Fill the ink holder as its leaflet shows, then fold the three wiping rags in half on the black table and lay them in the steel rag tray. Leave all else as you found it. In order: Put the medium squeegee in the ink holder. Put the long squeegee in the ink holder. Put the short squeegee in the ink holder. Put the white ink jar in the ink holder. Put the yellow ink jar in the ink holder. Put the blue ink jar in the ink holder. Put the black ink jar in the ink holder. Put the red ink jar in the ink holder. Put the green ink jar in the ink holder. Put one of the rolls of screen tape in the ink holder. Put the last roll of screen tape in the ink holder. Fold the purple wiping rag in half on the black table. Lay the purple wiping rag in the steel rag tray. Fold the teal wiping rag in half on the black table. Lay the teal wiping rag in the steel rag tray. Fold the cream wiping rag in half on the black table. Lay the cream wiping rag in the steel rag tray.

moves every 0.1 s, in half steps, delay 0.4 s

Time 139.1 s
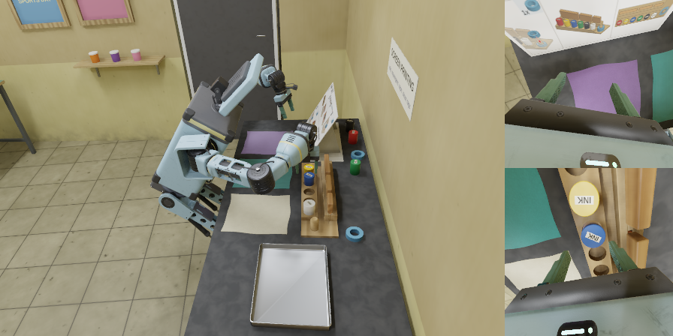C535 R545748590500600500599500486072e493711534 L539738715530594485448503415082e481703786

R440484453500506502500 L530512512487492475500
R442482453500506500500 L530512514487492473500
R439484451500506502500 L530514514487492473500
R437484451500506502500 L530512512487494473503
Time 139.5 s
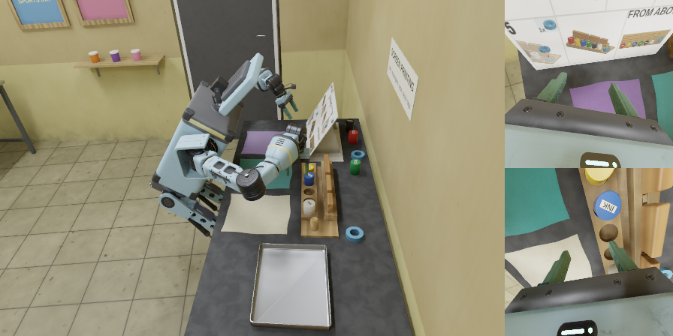C535 R533744580501600500598499481072e483709523 L546741717549585479454504411079e474709790

R440484453500506500500 L528510513487494475500
R442484457500506500500 L526508513487492477494
R451488462500506502500 L524508511489492479500
R462492468e452494484 L519506508492494483500
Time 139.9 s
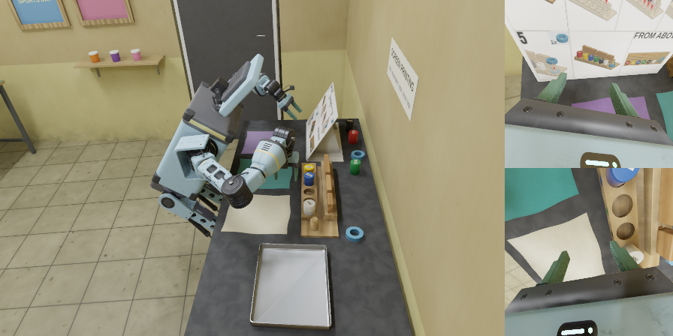C535 R519741569501600501597500477076e470709514 L553744720565571474460503408079e466713792

R475494479500502502500 L513504504495498489500
R484496488 L506502503495498493500
hold
hold
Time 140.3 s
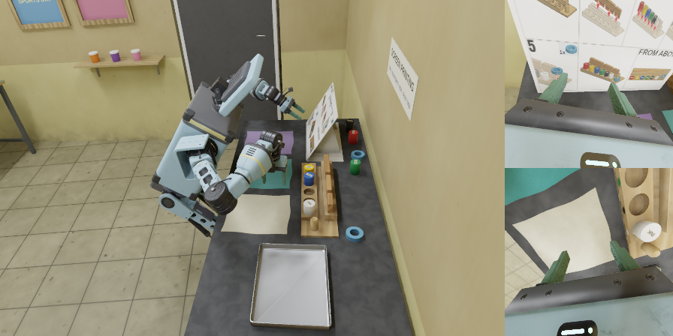C535 R506738560501600501596499472076e455710508 L559746723578556472465501406076e462716793

hold
B500501500
B499503500
R500500500 B497506499
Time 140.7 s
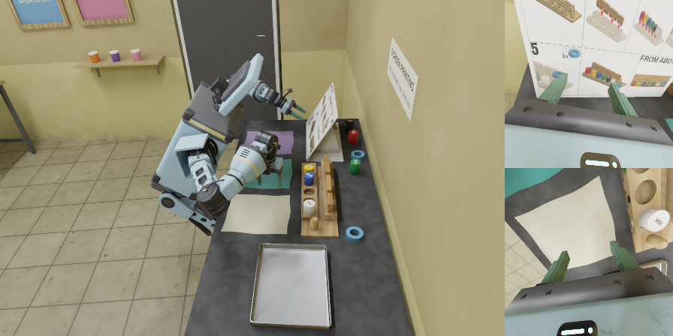C535 R502737557500600501596500471076e450709506 L560746723582550471467500406076e461716794

B496510499
B494514499
B493517499
B492520498
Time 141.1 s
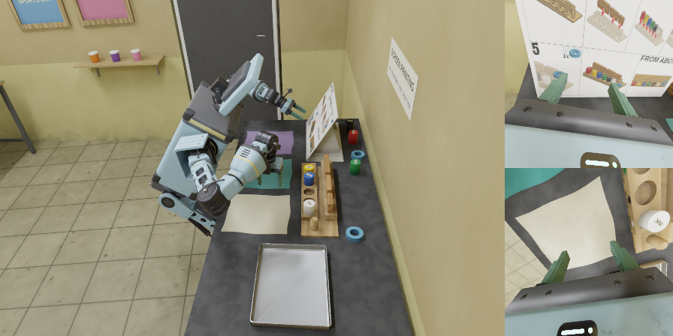C535 R502737557500600501596500471076e450709507 L560746724582550471467500406076e461716794

B491522498
B490525498
B488528497
B487530497
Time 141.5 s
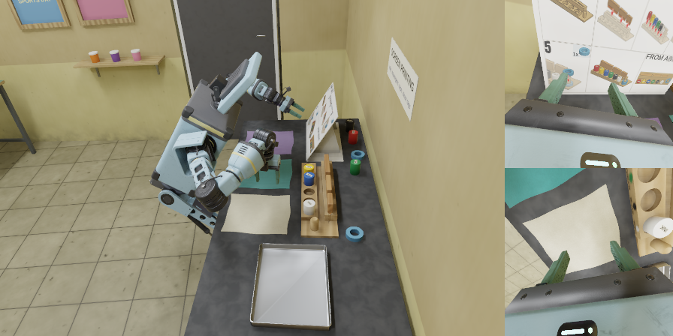C535 R500737564500600501596500471076e448709513 L559746730582550471467500406076e460716800

B487532497
B487534497
B486535497
B485536497
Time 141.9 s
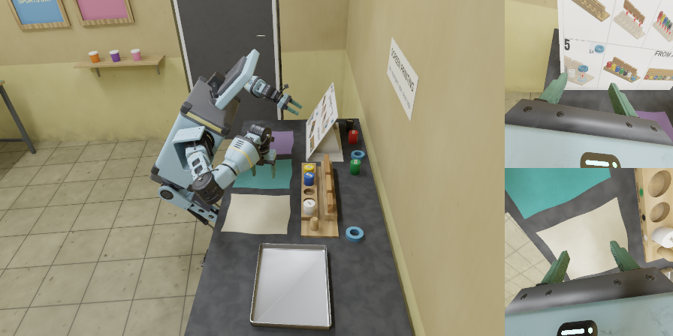C535 R496737575500600501595500470076e444709524 L556746741581550470466500406076e458716811

B484537497
B484538496
B484539496
B485539497
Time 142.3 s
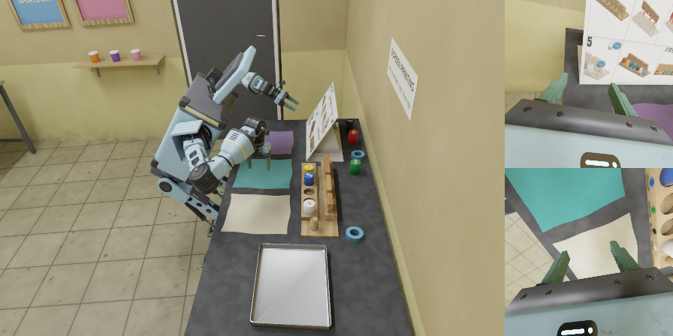C535 R491737591500600501595500469076e439709539 L553746756581550470465500406076e455716826

B485538497
B485537497
B485536496
B485535497
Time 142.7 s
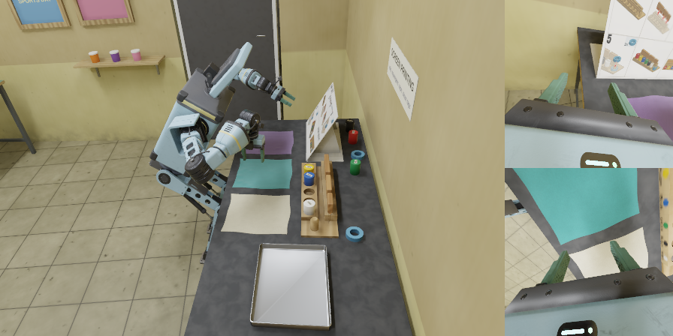C535 R486737608500600501595500468076e432709557 L549746772581550469464500407076e452716843

B486533497
B487532497
B488530497
B489527498
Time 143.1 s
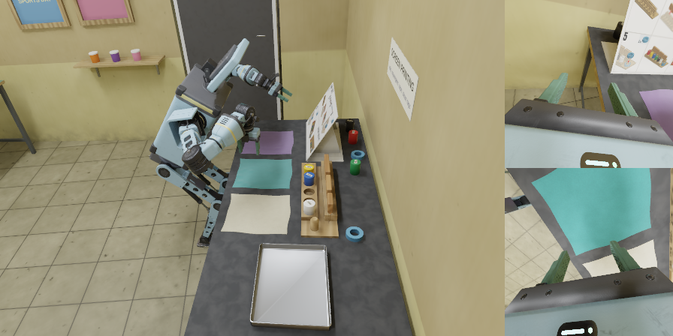C535 R481737624500600501594500467076e427709574 L546746788580550468463500407076e449716860

B490525498
B491522498
B492519498
B493516499
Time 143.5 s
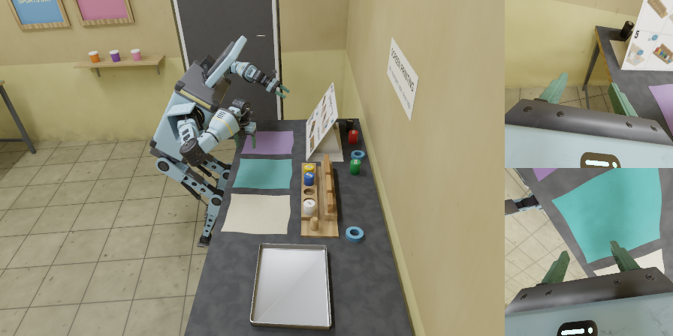C535 R477737638500600501594500466076e422709589 L543746802580550467462500407076e447716875

B495513499
B496509499
B498506499
hold
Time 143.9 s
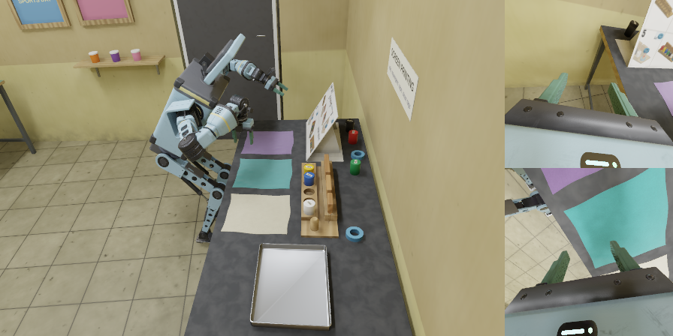C535 R474737647500600501594500466076e419709599 L541746811580550467462500408076e446716885

B500502499
B499504497
B499507494
B499510492
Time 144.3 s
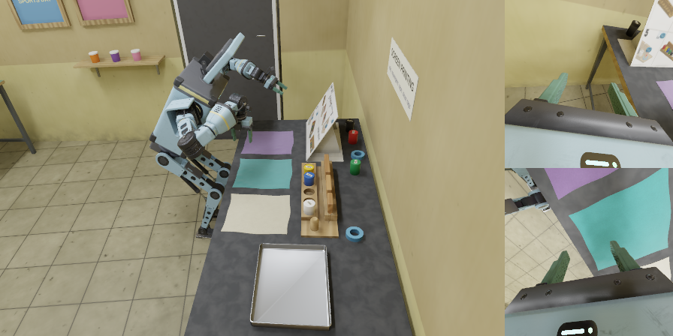C535 R473737651500600501594500466076e418709604 L541746814580550467462500408076e445716890

B499514490
B498517487
B498520484
B498522482
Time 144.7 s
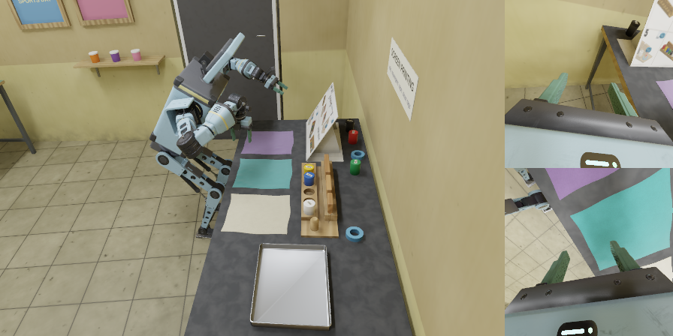C535 R472737652500600501593500464076e417709605 L542746814579550466460500408076e447716891

B498525481
B498527479
B498529477
B497531475
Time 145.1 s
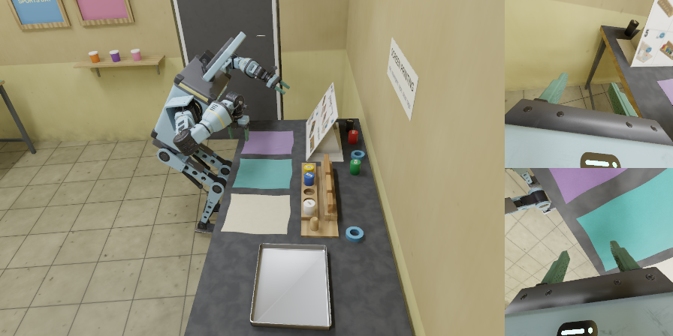C535 R469737656500600501592500461076e411709611 L544746815578550463457500410076e453716896

B497533474
B497535473
B497536472
B497537471
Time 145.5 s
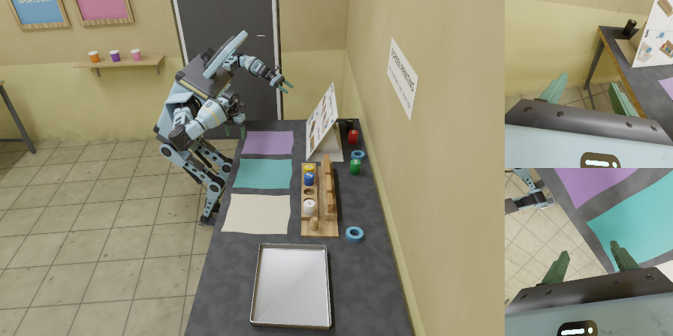C535 R463737664500600501589500454076e404709622 L551746817575550457451500413076e464716904

B497538470
B497539470
B498539469
B498538469
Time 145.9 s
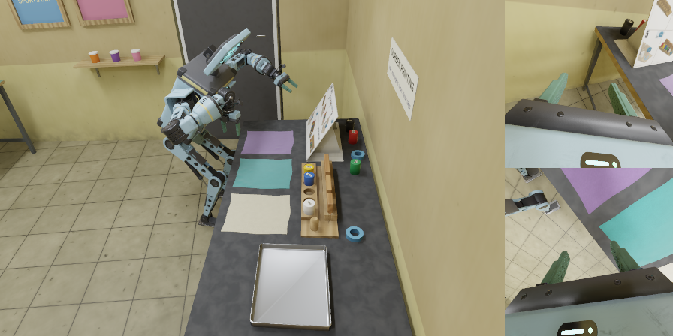C535 R458737674500600501585500447076e395709637 L558746819571550451443500418076e478716912

B497538470
B497538471
B497537471
B497536472
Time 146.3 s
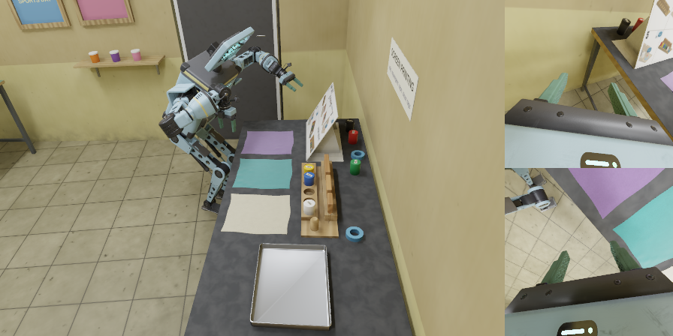C535 R452737685500600501579500439076e386709654 L566746821566550444436500423076e495716921

B497534473
B498533474
B498531475
B498529477
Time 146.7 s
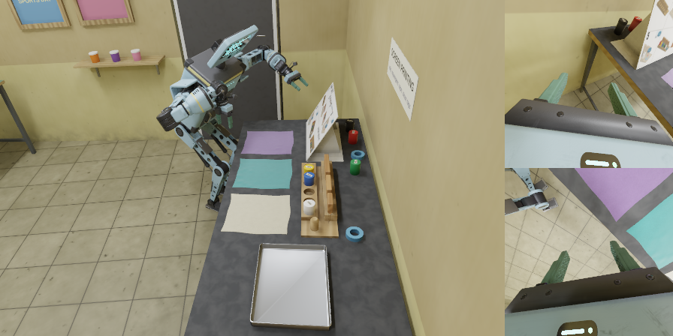C535 R448737697500600501573500432076e380709672 L573746821561550439429500430076e512716927

B497527479
B498524481
B498521483
B498519485
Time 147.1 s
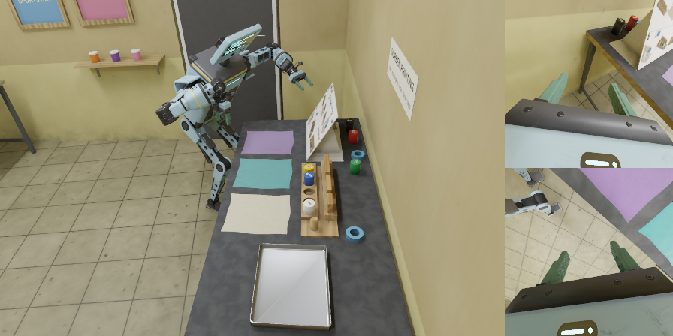C535 R446737706501600501568500427076e375709688 L580746821556550434424500435076e528716932

B498516487
B499513490
B499510492
B500507495
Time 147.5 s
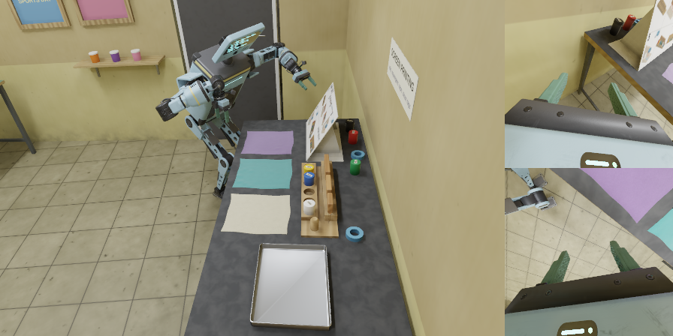C535 R444737714501600501564500423076e373709700 L585746821552550431420500439076e540716934

B500503497
hold
R499500499
hold
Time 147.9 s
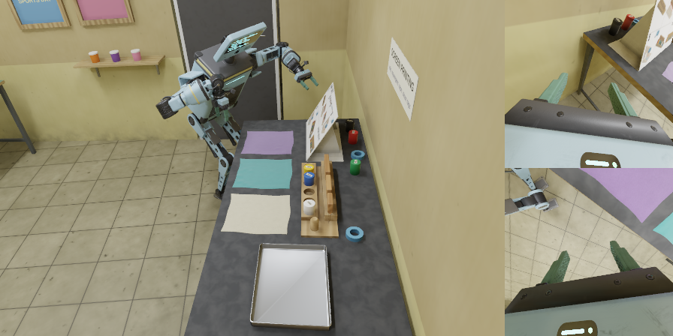C535 R444737718501600501561500421076e372709707 L588746820550550429418500442076e547716935

hold
hold
B501503497
B504508491
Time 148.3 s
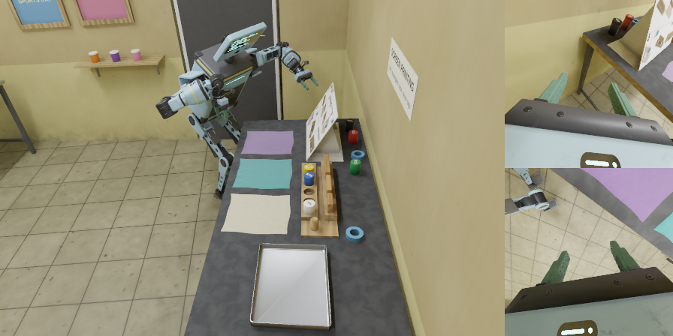C535 R443737718501600501561500421076e371709708 L588746820550550429418500443076e548716935

B506513484
B509518477
B511523472
B513527468
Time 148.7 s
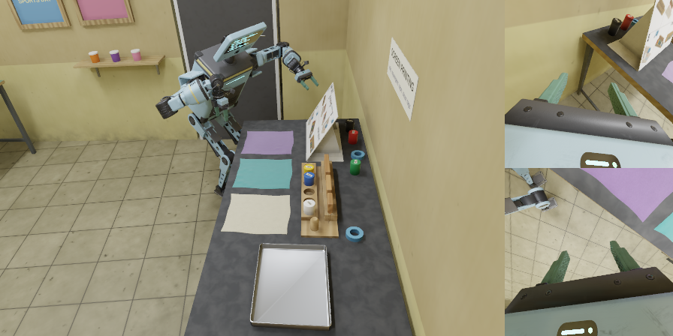C535 R443737718501600501560500420076e371709708 L588746819549550429418500443076e548716935

B514531464
B515533460
B517534458
B517534458
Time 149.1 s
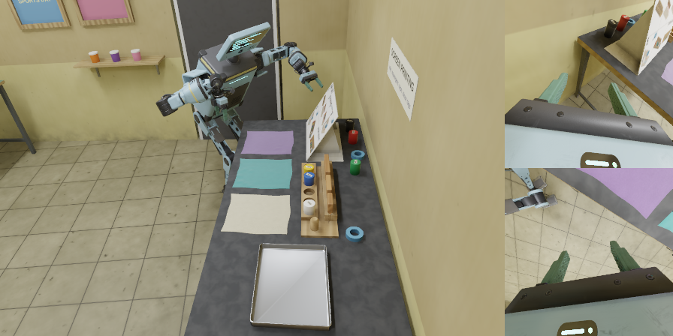C535 R443737721501600501554500416076e370709715 L595746811544550425414500449076e562716930

B517534458
B516534459
B515532462
B514529465
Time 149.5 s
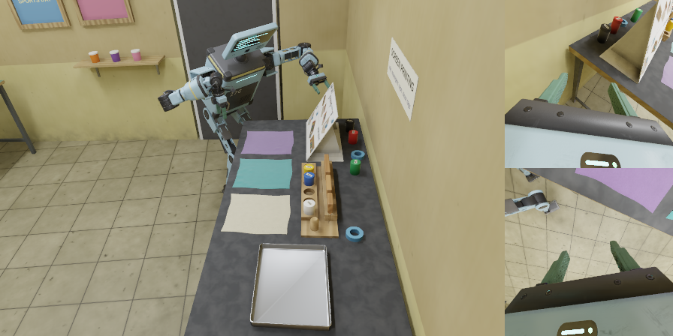C535 R443737726501600500544500410076e370709729 L605746796534550421408500460076e586716919

B513525469
B511522474
B508517479
B505512485
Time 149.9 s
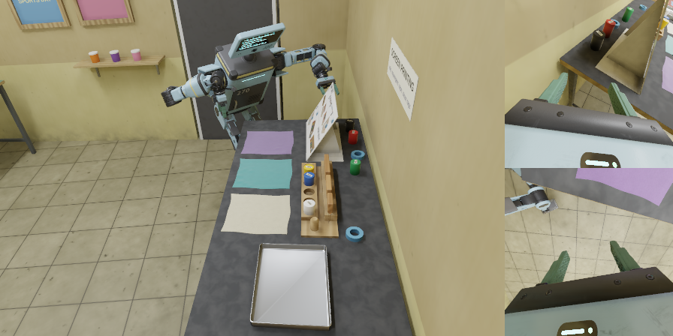C535 R443737731501600500532500405076e371709743 L613746781524550417404500472076e609716904

B502506492
hold
hold
hold
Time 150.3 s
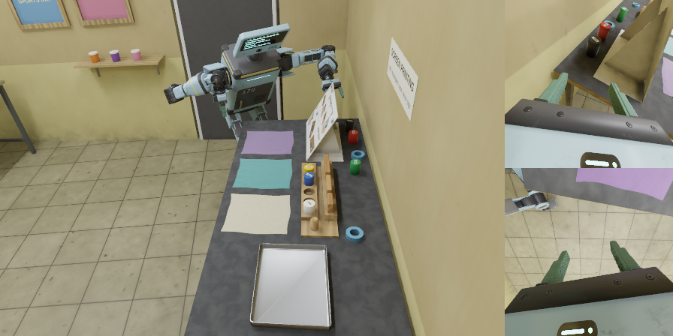C535 R444737733501600500525500403076e373709751 L617746770518550415402500479076e624716893

hold
hold
hold
hold
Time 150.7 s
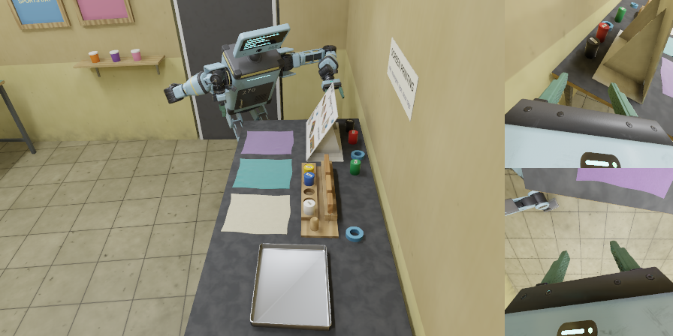C535 R443737734501600500524500403076e373709753 L616746769517550415402500480076e626716891

L500502496
L501504492
L503508484
L503510477
L505512469
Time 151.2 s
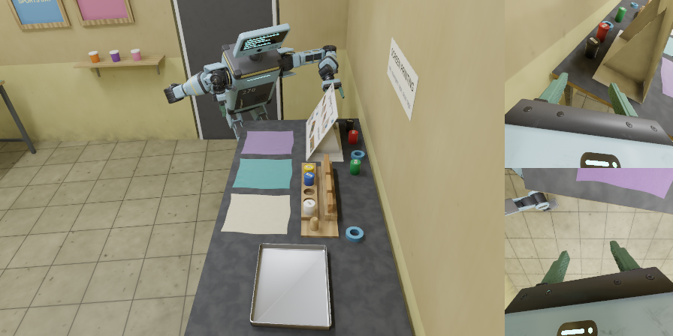C535 R444737734501600500524500403076e373709753 L617746769517550415402500480076e626716891

L507514464500502500500
L508516462
L508518462
L507516459
